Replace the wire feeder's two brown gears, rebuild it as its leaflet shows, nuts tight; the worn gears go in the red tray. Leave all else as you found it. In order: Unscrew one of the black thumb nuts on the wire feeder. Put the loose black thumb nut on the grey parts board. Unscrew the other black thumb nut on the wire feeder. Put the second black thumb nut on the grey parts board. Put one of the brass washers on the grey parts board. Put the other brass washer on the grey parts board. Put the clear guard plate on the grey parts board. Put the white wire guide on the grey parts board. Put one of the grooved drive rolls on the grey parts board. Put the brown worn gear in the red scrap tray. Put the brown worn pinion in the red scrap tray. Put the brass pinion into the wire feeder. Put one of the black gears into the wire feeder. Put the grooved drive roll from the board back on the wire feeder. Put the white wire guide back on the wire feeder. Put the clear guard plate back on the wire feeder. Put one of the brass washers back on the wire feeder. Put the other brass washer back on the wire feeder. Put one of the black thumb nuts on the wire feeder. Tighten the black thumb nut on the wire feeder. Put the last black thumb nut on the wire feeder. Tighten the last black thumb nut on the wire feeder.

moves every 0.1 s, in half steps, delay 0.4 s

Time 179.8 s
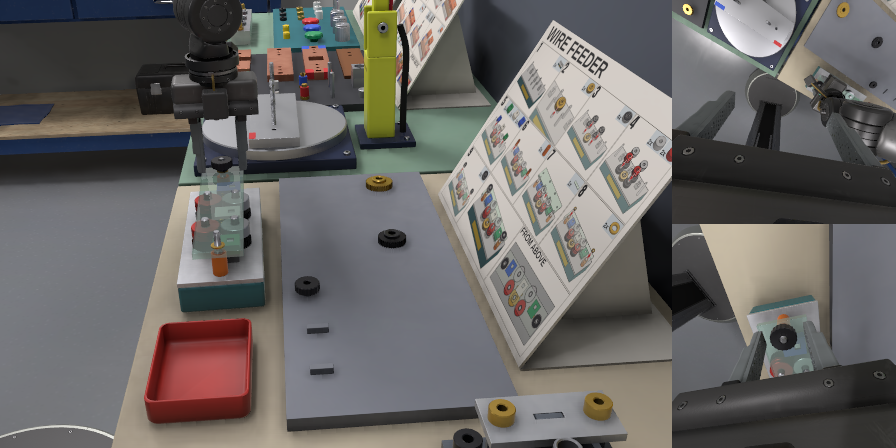C528 R458607489500600500600500502046e485512441 L456519528500600500539500408110e401433564

R500500500500564500500
R500500500500566500500
R500500500500566500500
R500500500500566500500
R499500498500566500500
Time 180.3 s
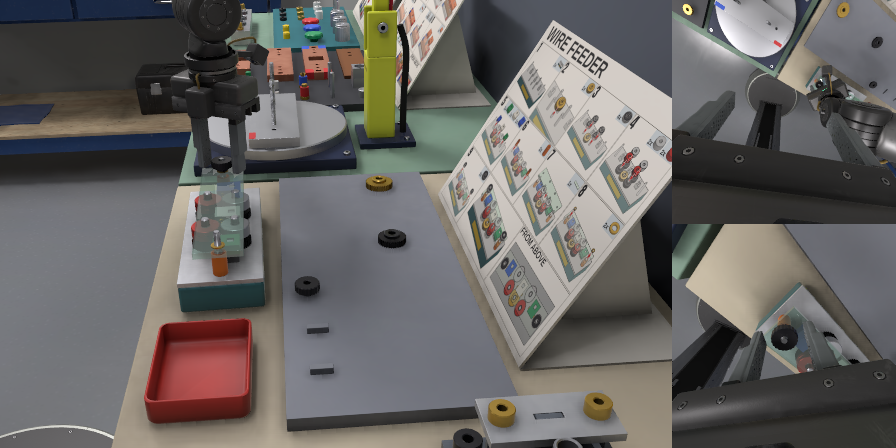C528 R458607489500600500585500447046e485514441 L456519528500600500539500408110e401433564

R499500498500566500500
R499500498500564500500
R500500500500564500500
R498500501500564500500
R498500501500554500500
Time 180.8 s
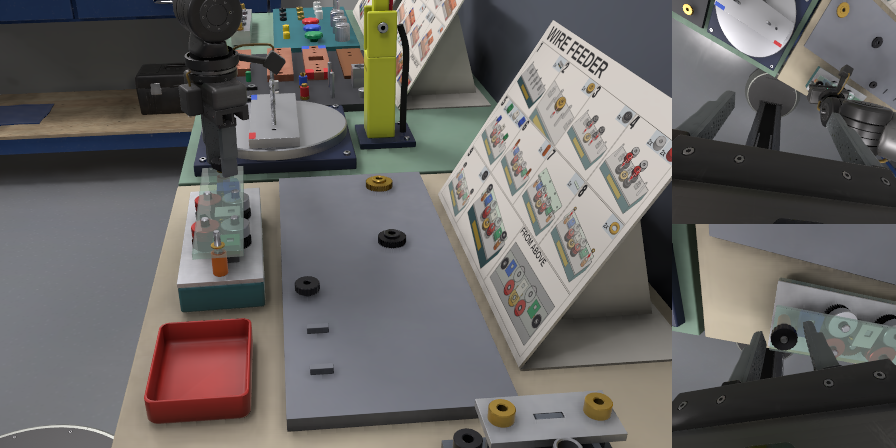C528 R458607489500600500541500409046e485516440 L456519528500600500539500408110e401433564

R500500500500528500500
R501500502
hold
R500498500500500500500
hold
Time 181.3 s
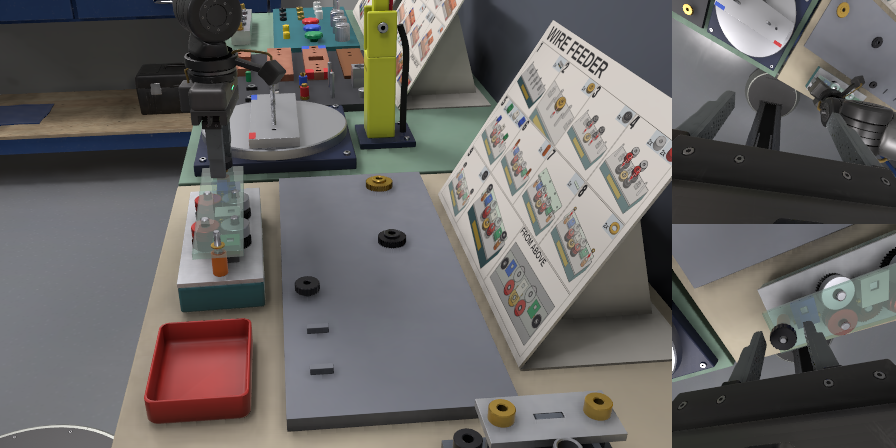C528 R458607489500600500495500400046e485518439 L456519528500600500539500408110e401433564

R500500500
hold
hold
hold
R500498500500500500497
hold
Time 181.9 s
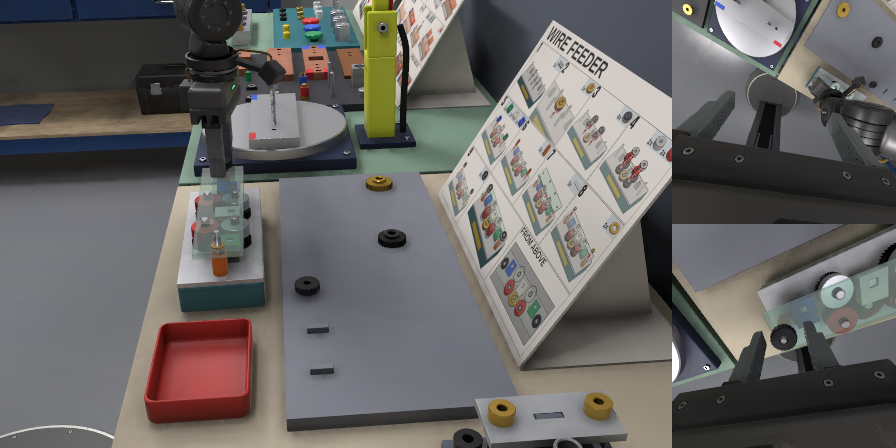C528 R458607489500600500495500400046e485518439 L456519528500600500539500408110e401433564

hold
R498500501500500500497
R498500501500500500497
R500500500500500500497
R500500500500500500497
R500500500500500500497
R500500500500500500497
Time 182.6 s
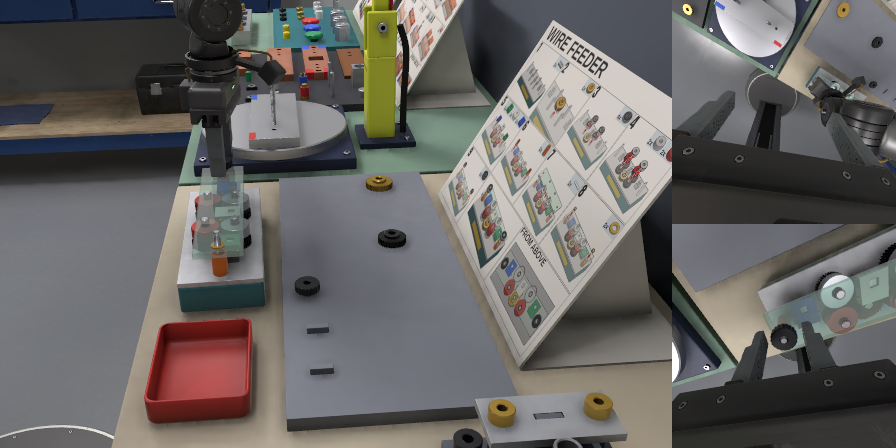C528 R458607489500600500495500400040e485518439 L456519528500600500539500408110e401433564

R500500500500500500497
R500500500500500500497
R500500500500500500497
R500500500500500500497
R498500501500500500497
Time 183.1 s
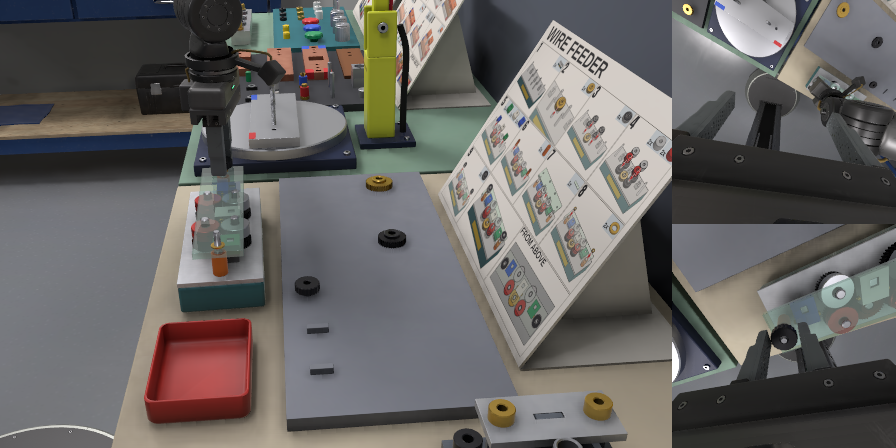C528 R458607489500600500495500400032e485518439 L456519528500600500539500408110e401433564

hold
R498500501500500500497
hold
hold
R500500500
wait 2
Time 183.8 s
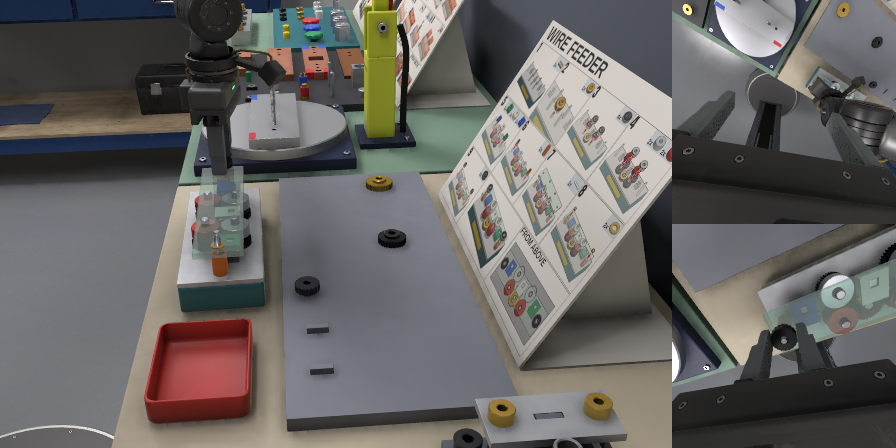C528 R458607489500600500495500400029e485518439 L456519528500600500539500408110e401433564

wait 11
R500500500500484500500
R500500500500454500500
R500500500500428500500
R500500500500418500500
R500500500500416500500
R500500500500416500500
R500500500500414500500
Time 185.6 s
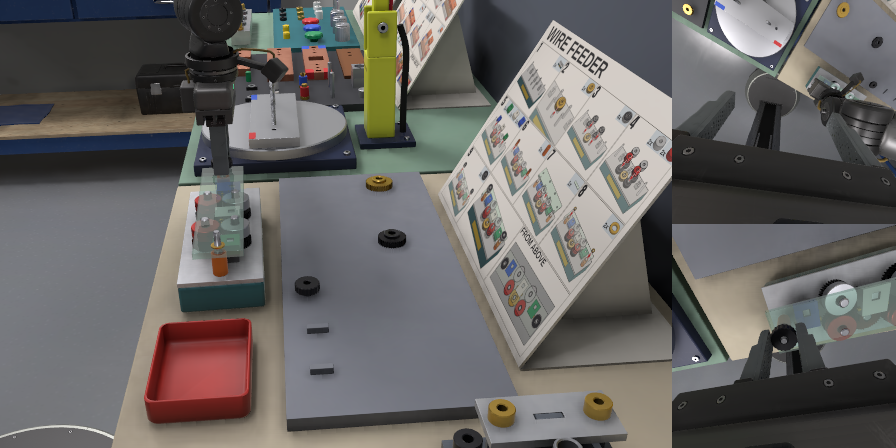C528 R458607489500600500523500403029e485518439 L456519528500600500539500408110e401433564

R500500500500416500500
R500500500500416500500
R500500500500416500500
R500500500500416500500
R500500500500416500500
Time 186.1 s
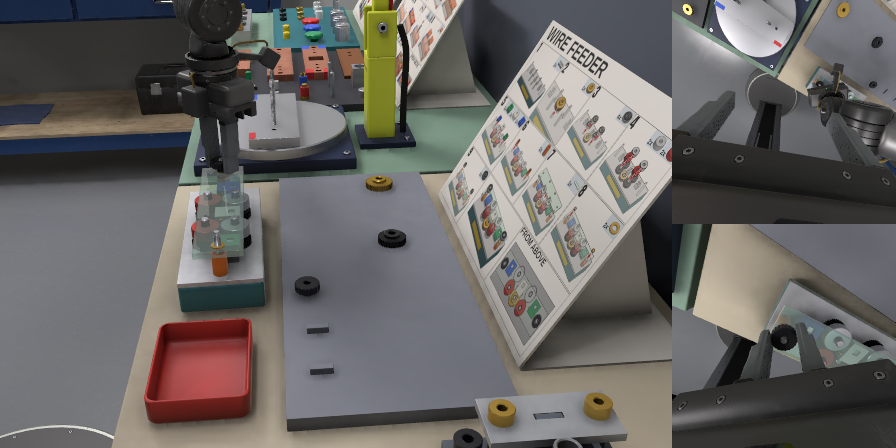C528 R458607489500600500583500444029e485516440 L456519528500600500539500408110e401433564

R500500500500416500500
R500500500500416500500
R500500500500416500500
R500500500500416500500
R500500500500416500500
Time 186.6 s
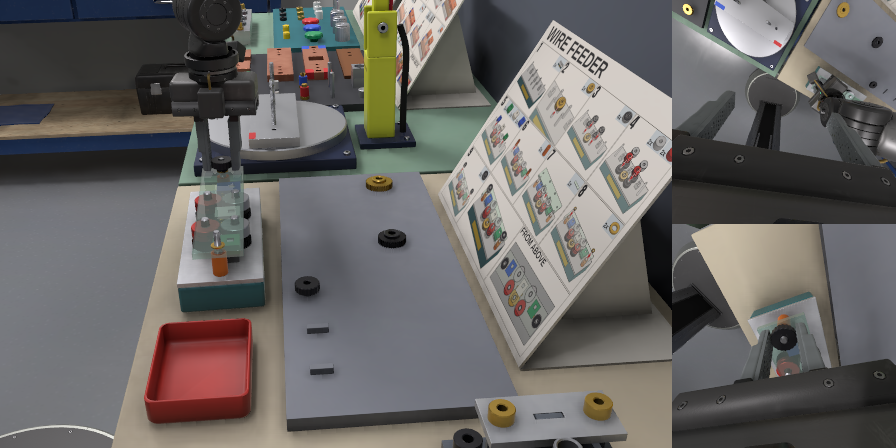C528 R458607489500600500599500516029e485515441 L456519528500600500539500408110e401433564

R500500500500416500500
R500500500500414500500
R500500500500416500500
R500500500500416500500
R500500500500430500500
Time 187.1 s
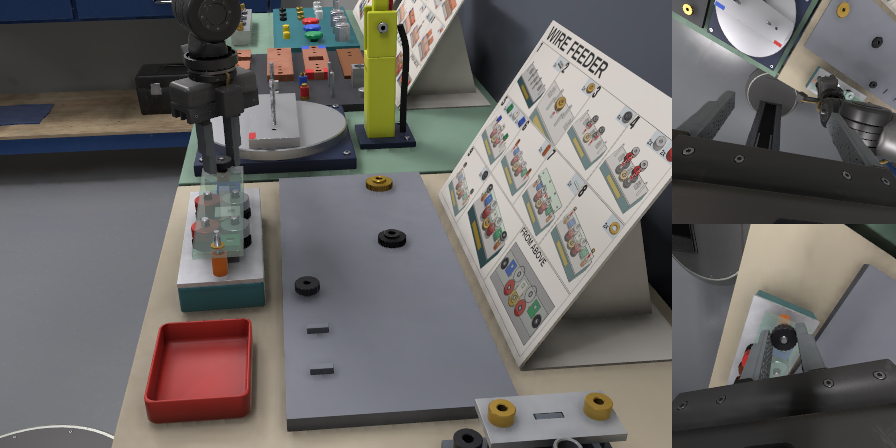C528 R458607489500600500562500578029e485514441 L456519528500600500539500408110e401433564

R500500500500462500500
hold
hold
R500500500500500500500
hold
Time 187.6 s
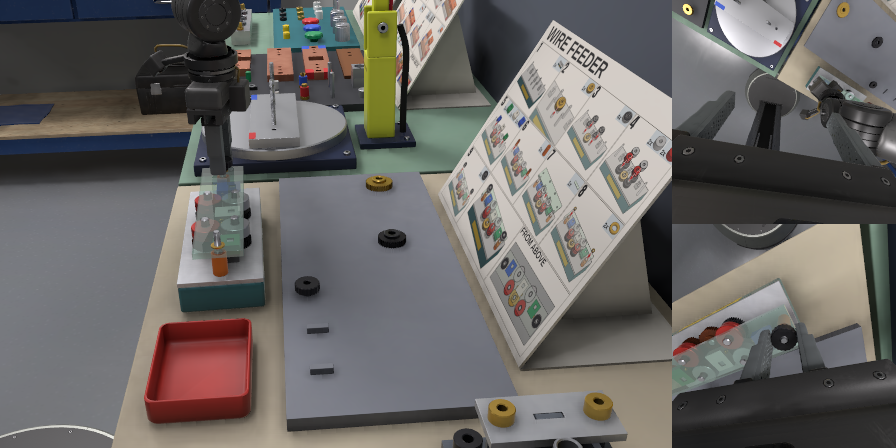C528 R458607489500600500505500600029e485513441 L456519528500600500539500408110e401433564

R500498500e501490502
hold
R500500500
hold
hold
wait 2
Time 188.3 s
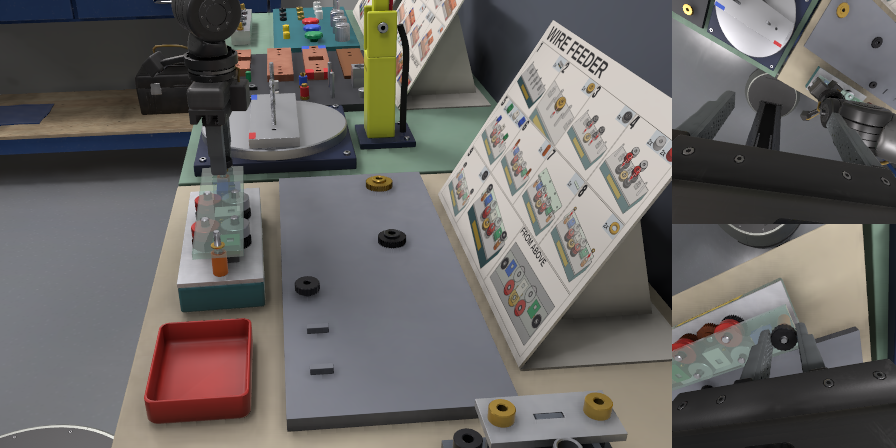C528 R458607489500600500505500600029e485512442 L456519528500600500539500408110e401432564

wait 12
R500500500500500500517
hold
hold
hold
hold
hold
hold
hold
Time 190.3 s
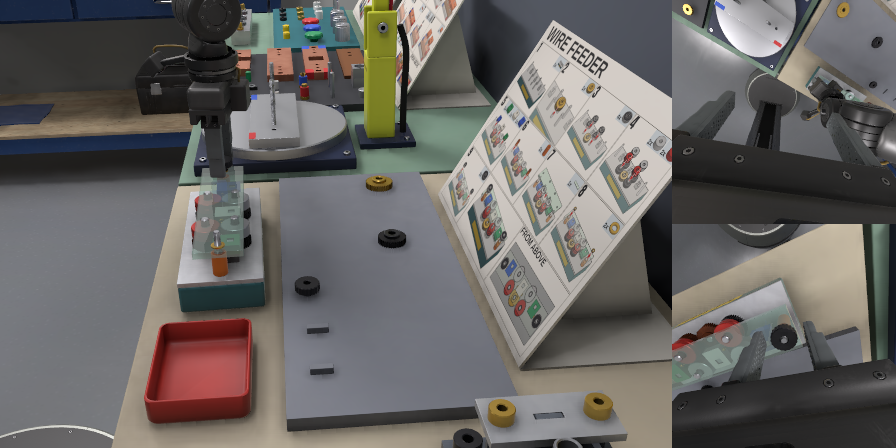C528 R458607489500600500505500600046e485512441 L456519528500600500539500408110e401432564

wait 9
R500500500500512500500
R500500500500536500500
R500500500500556500500
R500500500500564500500
R500500500500566500500
R500498500500566500500
R500498500500564500500
R500500500500564500500
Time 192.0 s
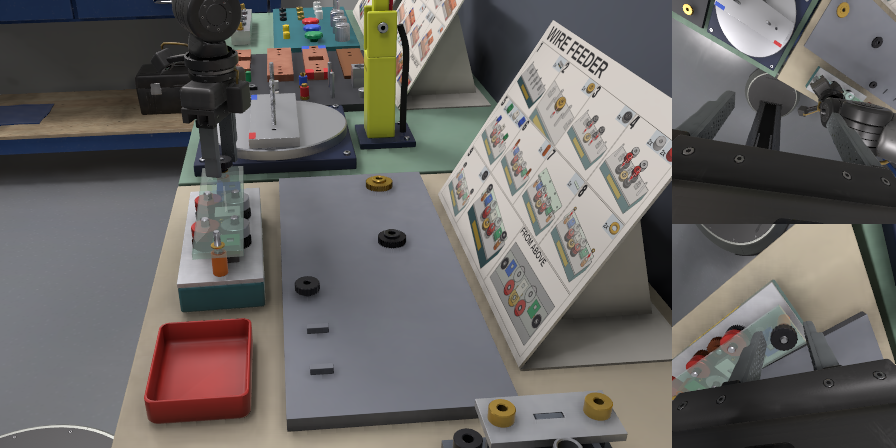C528 R458607489500600500537500593046e485513441 L456519528500600500539500408110e401432564

R500500500500566500500
R500500500500566500500
R498500501500566500500
R498500501500566500500
R500500500500564500500
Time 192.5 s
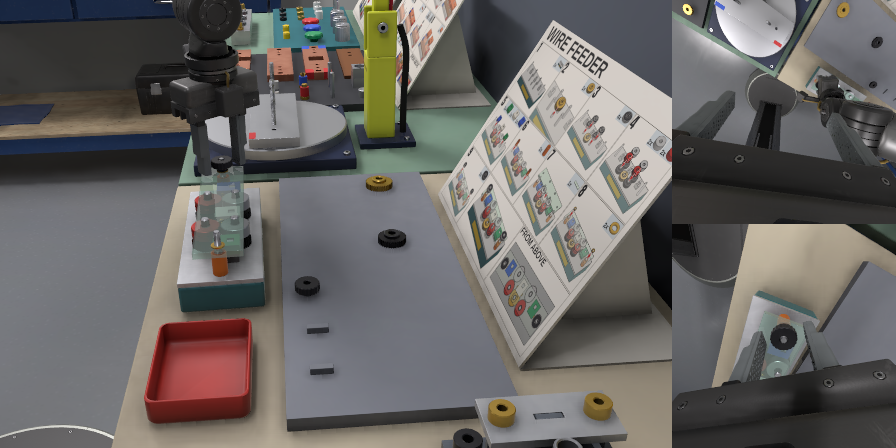C528 R458607489500600500582500557046e485515440 L456519528500600500539500408110e401432564

R500500500500564500500
R499500498500564500500
R499500498499564498500
R500500500499564498500
R499500503500564500500
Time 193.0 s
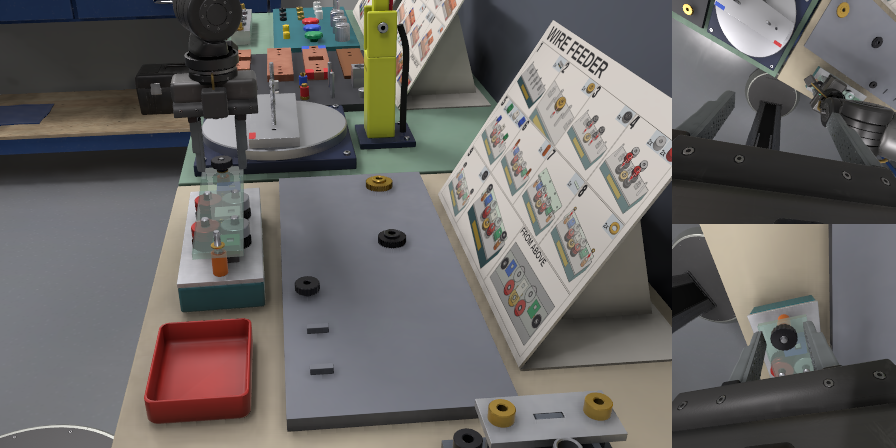C528 R458607489500600500600500502046e485517440 L456519528500600500539500408110e401432564

R499500503500566500500
R500500500500566500500
R500500500500564500500
R500500500500566500500
R500500500500566500500
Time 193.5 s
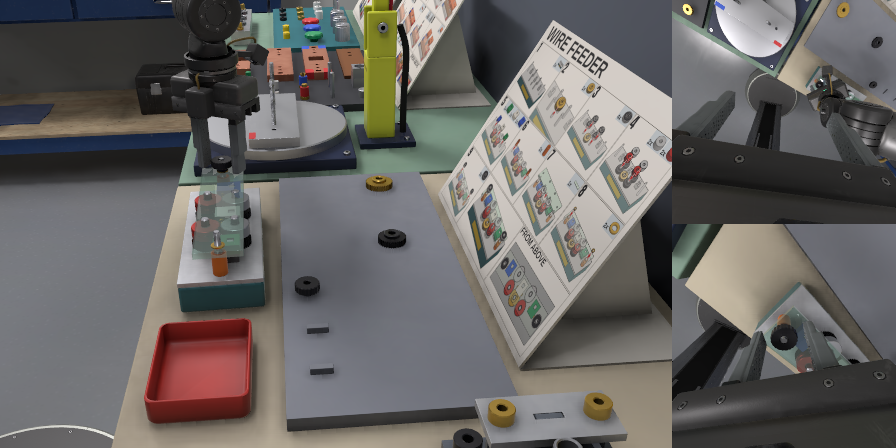C528 R458607489500600500585500447046e484519439 L456519528500600500539500408110e401432564

R500500500500566500500
R500498500500564500500
R500498500500564500500
R499500498500564500500
R497500499500554500500
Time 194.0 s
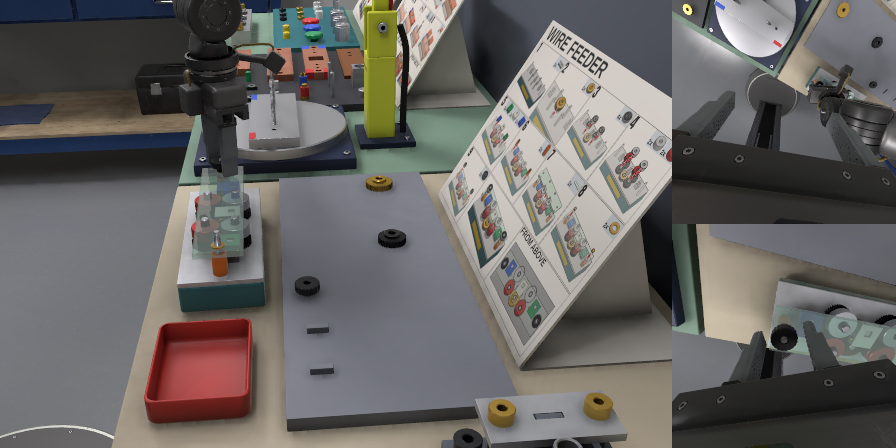C528 R458607489500600500541500409046e484521439 L456519528500600500539500408110e401432564

R498500501500530500500
hold
hold
hold
hold
